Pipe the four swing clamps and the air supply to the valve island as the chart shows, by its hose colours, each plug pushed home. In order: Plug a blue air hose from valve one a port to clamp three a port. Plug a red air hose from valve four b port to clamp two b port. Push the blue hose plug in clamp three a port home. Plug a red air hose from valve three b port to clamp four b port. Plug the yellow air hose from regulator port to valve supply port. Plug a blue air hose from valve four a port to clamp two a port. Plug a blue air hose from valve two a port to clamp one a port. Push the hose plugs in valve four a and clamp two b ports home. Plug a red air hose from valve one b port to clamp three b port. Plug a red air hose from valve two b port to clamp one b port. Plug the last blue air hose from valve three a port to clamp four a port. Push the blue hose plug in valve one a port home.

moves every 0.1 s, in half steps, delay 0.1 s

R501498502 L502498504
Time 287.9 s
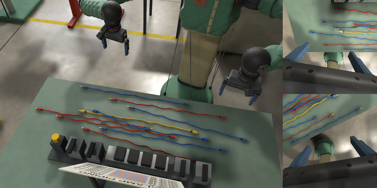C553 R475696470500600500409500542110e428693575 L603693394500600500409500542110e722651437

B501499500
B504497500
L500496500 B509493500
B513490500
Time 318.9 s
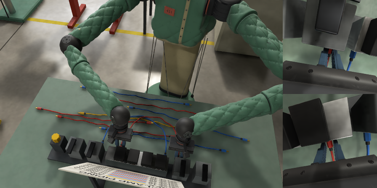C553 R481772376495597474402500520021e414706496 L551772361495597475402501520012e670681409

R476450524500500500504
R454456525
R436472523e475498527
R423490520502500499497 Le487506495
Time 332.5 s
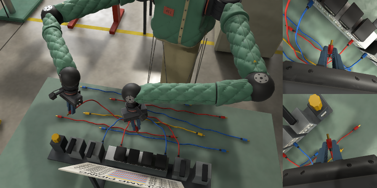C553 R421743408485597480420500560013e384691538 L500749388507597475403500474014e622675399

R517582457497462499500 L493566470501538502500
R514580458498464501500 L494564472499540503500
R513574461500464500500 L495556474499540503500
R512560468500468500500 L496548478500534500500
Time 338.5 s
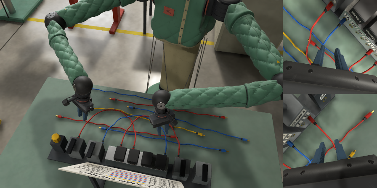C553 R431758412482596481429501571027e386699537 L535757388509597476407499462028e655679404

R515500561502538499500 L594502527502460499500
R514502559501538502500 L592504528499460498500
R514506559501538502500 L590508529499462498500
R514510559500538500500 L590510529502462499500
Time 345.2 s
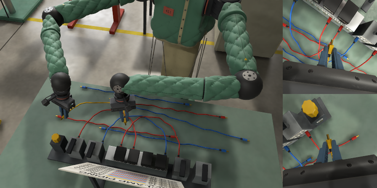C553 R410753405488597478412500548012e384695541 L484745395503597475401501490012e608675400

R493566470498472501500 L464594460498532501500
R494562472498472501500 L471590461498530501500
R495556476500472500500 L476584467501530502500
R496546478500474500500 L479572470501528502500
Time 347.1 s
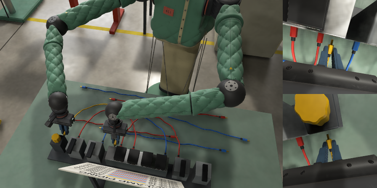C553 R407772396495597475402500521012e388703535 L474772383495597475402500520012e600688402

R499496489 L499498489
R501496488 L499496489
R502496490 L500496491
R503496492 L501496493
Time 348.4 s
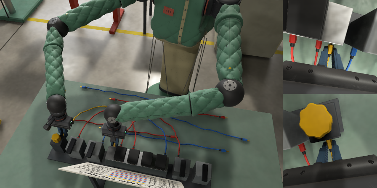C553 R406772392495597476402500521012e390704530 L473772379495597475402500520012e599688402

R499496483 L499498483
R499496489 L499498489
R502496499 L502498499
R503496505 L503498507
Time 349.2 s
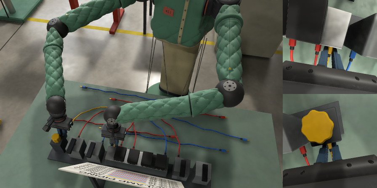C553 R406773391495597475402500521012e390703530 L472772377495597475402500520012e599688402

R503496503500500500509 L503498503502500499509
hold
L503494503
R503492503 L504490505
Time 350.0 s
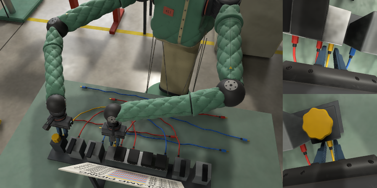C553 R406770392495597475402500521021e389702532 L474767379495597475402500520021e603684401

R520454519500526500506 L594460512500474500506
R533460518500532500500 L612474503500466500500
R541466516501536502500 L617480501500464500500
R547476516501536502500 L616488499500464500500
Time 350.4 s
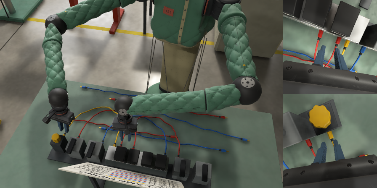C553 R411762396490597476408500539027e388700533 L493760381500597474400500501027e620681399

R549482515500536500500 L616490499500462500500
R551486516500536500500 L618492498500462500500
R553488515500538500500 L618490498502462499500
R554488517500536500500 L618492498502462499500
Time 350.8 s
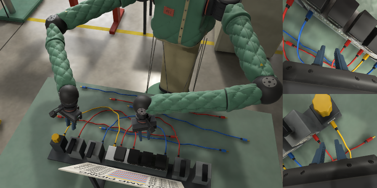C553 R420759399484597479421500561027e389700530 L516758381506597475403499475027e640680401

R553490515500536500500 L618496498500462500500
R552494513500536500500 L615498500499464498500e581498518
R555496514502536499500e523508459 L617498496501464497500
R552498513502536499500e524510460 L613498496502464499500
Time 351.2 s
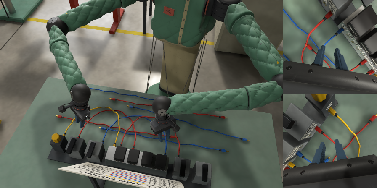C553 R430758401480596483437500578027e391701527 L537758380511597477412499453027e655679404

R552496513500536500500 L615498495500464500500
R555502514500536500500 L616500499500464500500
R551500514500536500500 L616500497499462498500
R551504514500536500500 L614504498499462498500
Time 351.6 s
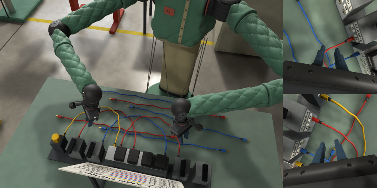C553 R442758404476597490462500593027e395704520 L564758379517597482429500430027e679679413

R550508512500536500500 L611506497500464500500
R550512512500536500500 L616508497500464500500
R548514513500536500500 L611510497499464498500e565502540
R543520513500536500500 L607514499501464497500e554500537
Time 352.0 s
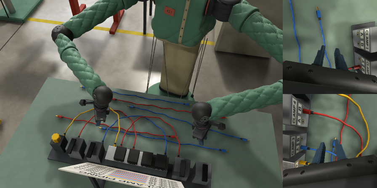C553 R451760405474597496484500599027e398707516 L584760378521597486446499416027e692680420

R538524511500536500500 L598518499502464499500
R526526508500534500500 L577522500500464500500
R516520506500532500500 L555522499499468498500
R504514505500522500500 L529518502499480498500
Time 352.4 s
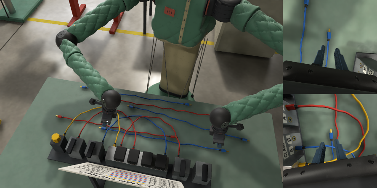C553 R460765407474597503512500599027e404713511 L606765377524597493472500404027e706680430

L512510503500490500500
R497500503500502500500 L501502502
hold
L499496503
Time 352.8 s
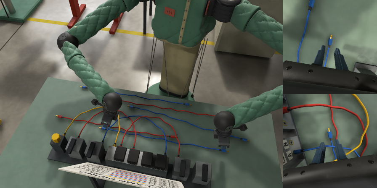C553 R460767407474597505519500598027e404714511 L608767377525597495479500402027e707681431

R501498502
hold
hold
R497498503 L497496503
R495498504 L495496504
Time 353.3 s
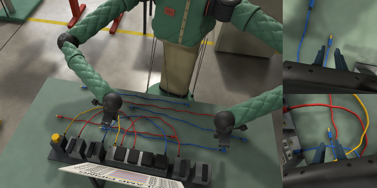C553 R460767407474596505519500598027e404714511 L609767377525597495479500402027e707681431

L495496504
hold
hold
R495510504500500500503 L503508501
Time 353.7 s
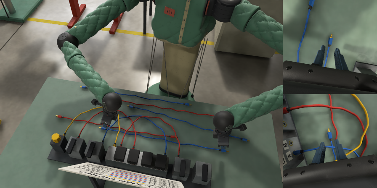C553 R459767408474596505519500598027e404714511 L608767377525597495479500402027e706681430

R491524504 L504524500
R485546505500502500500 L511546499499498498500
R480560505499502498495 L515560500
R481560507 L515558500
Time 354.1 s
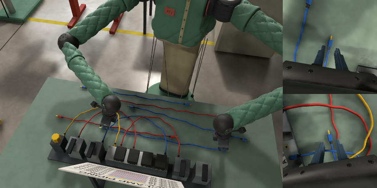C553 R457774408474596506520500598030e404716512 L610774377526596495480500402027e706683430

R485548507 L511546499e487512491
R494526505 L507524501
R495512504 L503510503
hold
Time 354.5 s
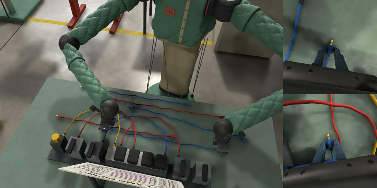C553 R455782408475597505520500598025e404720514 L612783376526596495480500402027e705685430

L498500501
R496508502498500501475 L498500501500500500473
hold
hold
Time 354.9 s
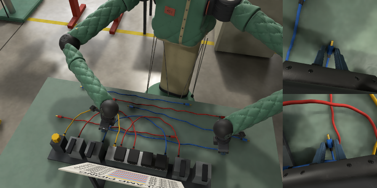C553 R455783408475597505520500598012e404720514 L612783376526596495480500402013e705685430

hold
hold
R497502503500500500500
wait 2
R496498495 L497492503
R495490489 L494480505
R501466484 L486452504
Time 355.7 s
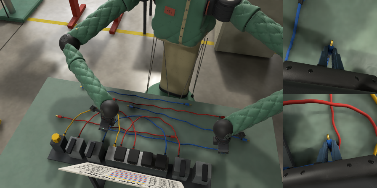C553 R455783408475597505520500598012e404720514 L612783376526596495480500402012e705685430

R511436486500498500500 L481428507500502500500
R520416491500488500500 L477412508500512500500
R522412496500476500500 L476410511500524500500
R525414497500466500500 L472412511500532500500
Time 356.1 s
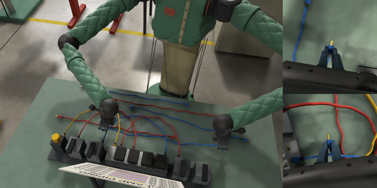C553 R457771405474597504515500599012e404713510 L608769377525597493474500403012e706681430

R528414498500462500500 L465414510500538500500e488474488
R532418498500460500500e504468480 L459418510500540500500e479472483
R537420498499460498500 L453422513500540500500
R547424501501460497500 L447426514500540500500
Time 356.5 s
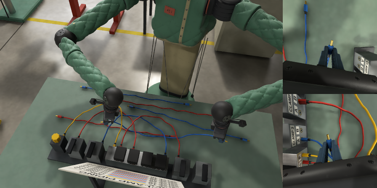C553 R462755404474596498491500600012e403706509 L602754378523597487453500412012e706676430

R548422500502460499500 L443428515500540500500
R555426501500458500500 L435432517500542500500
R559434499499460498500 L431442518500540500500
R564450490499460498500e513488476 L422456512500540500500e442484461
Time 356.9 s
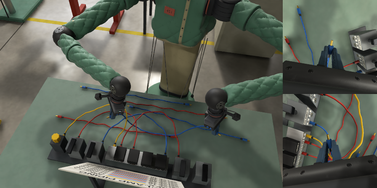C553 R472741403475596490463500593012e404699505 L590740381518597481429500429012e701672426

R565472479502460499500e533490456 L418476503500540500500
R556512468502460499500 L424510489500540500500
R541544459500460500500 L436540477500542500500
R522566457499460498500 L452562472500542500500
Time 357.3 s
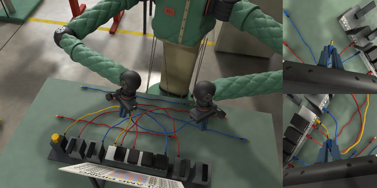C553 R486737398480597484435499576012e410697497 L573736380512596477411500455012e689671418

R512570459499460498500 L462572469500540500500
R507572462499460498500 L472576469501540502500
R504574465497458499500 L477578469499542503500
R502570466497460499500 L481574469498540501500e477528489
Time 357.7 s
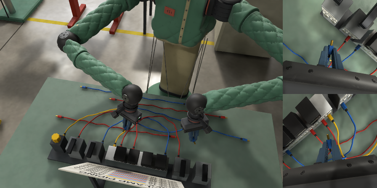C553 R489751390485597480418499557012e412701495 L566750374506597475402501480012e685675416

R500570467500460500500 L482572471498540501500e472524487
R499562470500462500500 L483564473500538500500e475528489
R499552474497464499500 L486556475500536500500e478526490
R501538482497476499500 L490542483498524501500
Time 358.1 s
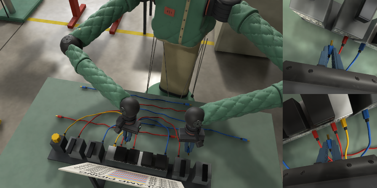C553 R489765382492597477405500532012e415706494 L562765367498597474400500508012e682680414

R502530490500488500500 L493528490498512501500
R502508495 L497510497
R499504498 L498506501
R498500501
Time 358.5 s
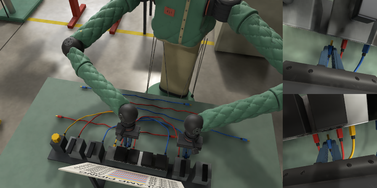C553 R489772379495597476402500520012e416708494 L561772364495596474402500520012e680683414

hold
hold
hold
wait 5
R497496497502500499500 L498496496
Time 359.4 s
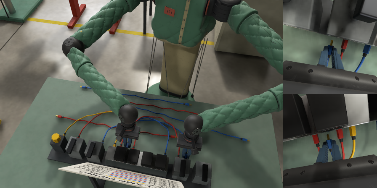C553 R489773378495597475402500520012e416708494 L560773364495596474402500520012e680683414

R497496493504500498500 L496494491
R498496490 L495494489
R498498492 L497496493
R497496493 L497498495
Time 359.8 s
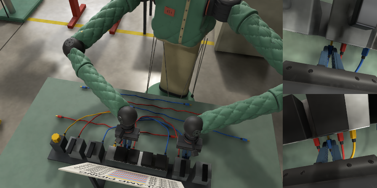C553 R489773377495597478402500520012e417708492 L560772362495596474402500520012e679683413

R497496493 L498496496
hold
L499496498
R497496493
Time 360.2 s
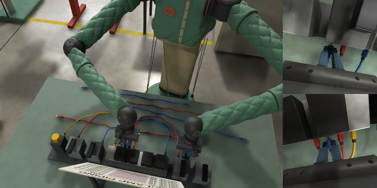C553 R489772377496598479402500520012e418708492 L560772361495597475402500520012e678683413

hold
L498496501
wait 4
R498496496
hold
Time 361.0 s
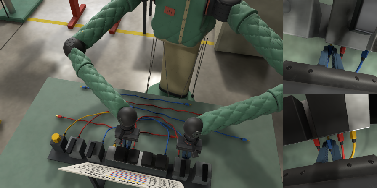C553 R489772377496598479402500520012e418708492 L560772361495597474402500520012e678683413

R498494496
R497494497
R496496500
hold
R497496499
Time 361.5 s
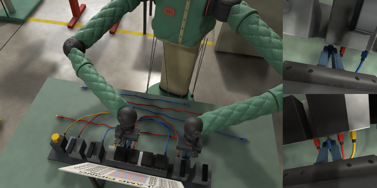C553 R489772377496597478402500520012e418708492 L560772361495597474402500520012e678683413

R499498498
hold
R502496499
hold
R504496498
hold
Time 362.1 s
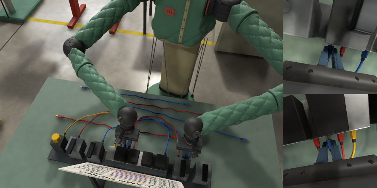C553 R489773377495597478402500520012e418708492 L560772361495597474402500520012e678683413

R502492499
hold
R499492498
R498496501
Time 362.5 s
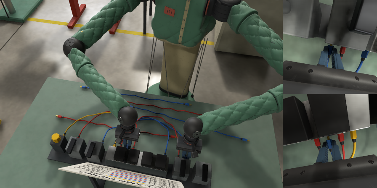C553 R489772376495597477402500520012e418708492 L560772361495597474402500520012e678683413

hold
R498496501
R500496500499500503500
R499496498496500502500
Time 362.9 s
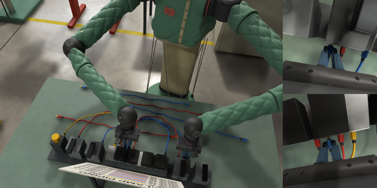C553 R489772376495597477402500520012e418708492 L560772361495597474402500520012e678683413

R498496496
R498496496494500501500
R498496496
R498494496494500501500
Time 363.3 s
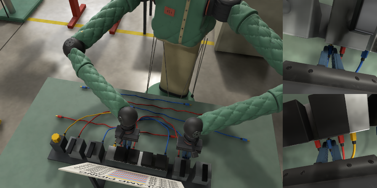C553 R489772375494597475402499520012e418708492 L560772361495597474402500520012e678683413

R498494496494500501500
R498494496492500502500
R498494496
R497494495494500501500
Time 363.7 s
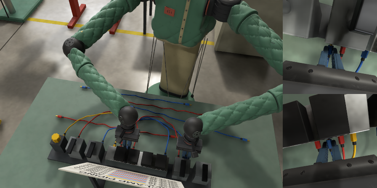C553 R488772375494596472402499520012e417708492 L560772361495597474402500520012e678683413

hold
R497494495
R497496493495500503500
hold
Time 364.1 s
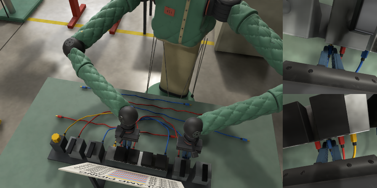C553 R488772374493596472402499520012e417708492 L560772361495597474402500520012e678683413

R497494493
hold
R499498503500500500500
hold
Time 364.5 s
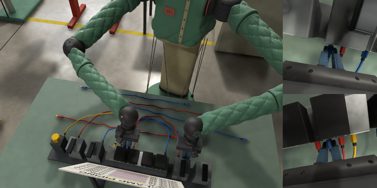C553 R488772374493596471402498520012e418708492 L560772361495597474402500520012e678683413

hold
hold
hold
R498498496 L497496495
R497498493 L497496488
